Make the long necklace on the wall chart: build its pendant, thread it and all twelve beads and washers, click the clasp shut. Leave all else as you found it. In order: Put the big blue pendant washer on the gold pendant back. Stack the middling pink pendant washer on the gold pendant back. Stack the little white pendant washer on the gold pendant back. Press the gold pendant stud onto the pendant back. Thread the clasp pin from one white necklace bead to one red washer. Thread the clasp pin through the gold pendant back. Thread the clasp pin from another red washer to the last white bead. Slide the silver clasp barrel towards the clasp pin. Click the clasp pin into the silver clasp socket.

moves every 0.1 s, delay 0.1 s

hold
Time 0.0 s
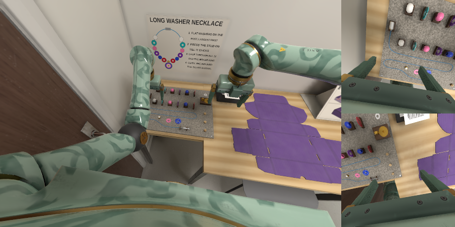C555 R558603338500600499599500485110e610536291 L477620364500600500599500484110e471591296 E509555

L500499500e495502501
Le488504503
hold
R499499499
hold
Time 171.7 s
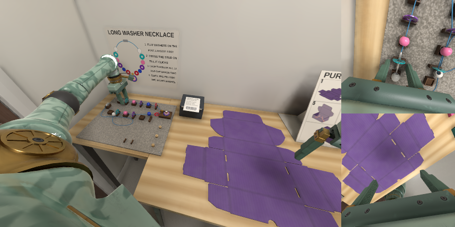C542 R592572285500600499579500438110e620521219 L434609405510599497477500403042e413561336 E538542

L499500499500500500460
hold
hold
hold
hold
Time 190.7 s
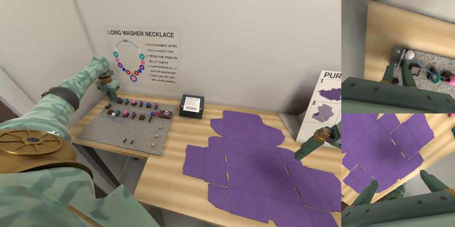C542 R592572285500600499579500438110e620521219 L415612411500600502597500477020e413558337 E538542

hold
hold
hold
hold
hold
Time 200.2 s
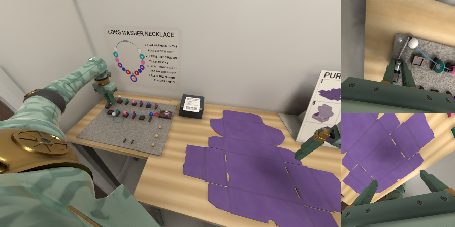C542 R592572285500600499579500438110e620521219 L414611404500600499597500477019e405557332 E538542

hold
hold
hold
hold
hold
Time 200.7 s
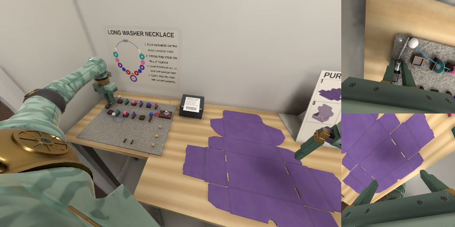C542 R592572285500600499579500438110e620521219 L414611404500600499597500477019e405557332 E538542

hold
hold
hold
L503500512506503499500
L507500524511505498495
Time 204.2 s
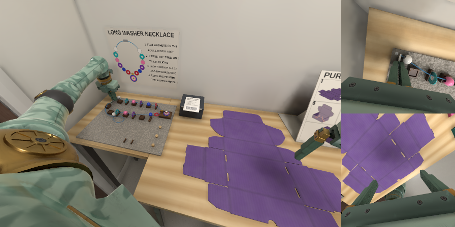C542 R592572285500600499579500438110e620521219 L415611411502599510597500477004e407558333 E538542

L498499491
L498499490
L497500489
L497499490
hold
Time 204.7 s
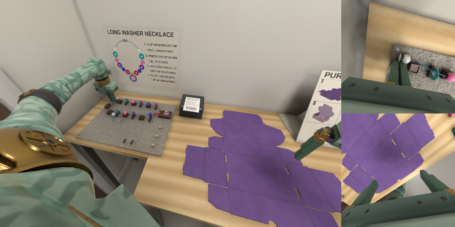C542 R592572285500600499579500438110e620521218 L415611408502599511597500477005e403556330 E538542

L499500498
L500500501
L501499501
hold
L500500500
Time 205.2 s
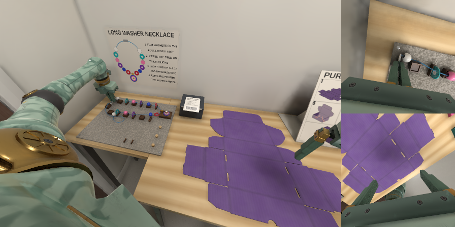C542 R592572285500600499579500438110e620521219 L415611409502599510597500477004e405557331 E538542

hold
hold
L500499500500500500511
hold
L500498499
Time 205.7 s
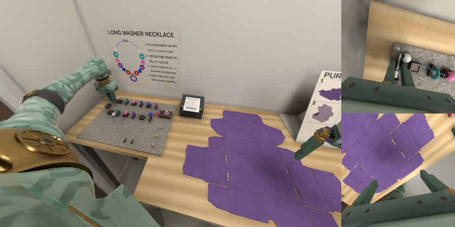C542 R592572285500600499579500438110e620521219 L415611409502600510597500477015e405557331 E538542

L500489499
L500477498
L504465495
L509458491500500500535
L519461484498503500500
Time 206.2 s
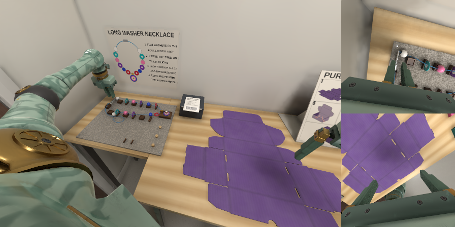C542 R592572285500600499579500438110e620521219 L417598407502599510597500477023e402551330 E538542

L529468478496505501500
L534474475496505501500
L536476474496505501500
L536476473495505501500
L535477474495505501500
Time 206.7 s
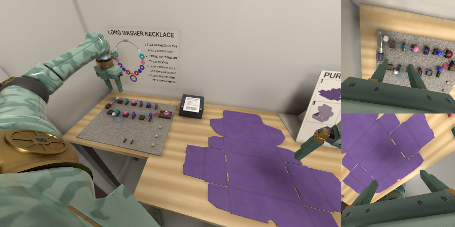C542 R592572285500600499579500438110e620521219 L434583394500600504595501468050e401546330 E538542

L530480478496505500500
L523485483497504500500
L513492490
hold
hold
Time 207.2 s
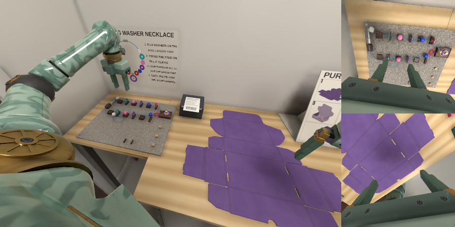C542 R592572285500600499579500438110e620521219 L444576387499600500593501463050e403546332 E538542

hold
L500499499
hold
hold
hold
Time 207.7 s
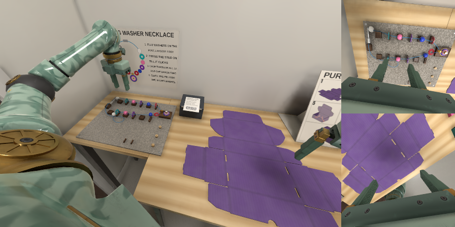C542 R592572285500600499579500438110e620521219 L444576387500600500593500463050e403546332 E538542

hold
hold
hold
hold
hold
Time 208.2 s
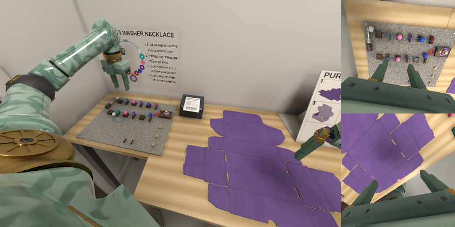C542 R592572285500600499579500438110e620521219 L444576387500600500593500463050e403546332 E538542

done
